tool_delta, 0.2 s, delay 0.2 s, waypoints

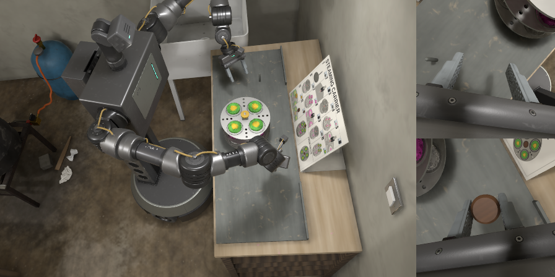R 94 1366 623, 14 91 40, 95 0 -32, 39. L -42 1345 1054, 26 87 -43, -86 0 -52, 68. Camera 1506, -12 87 47, 99 14 0

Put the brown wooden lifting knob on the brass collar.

R591437454518500463494 L500501499
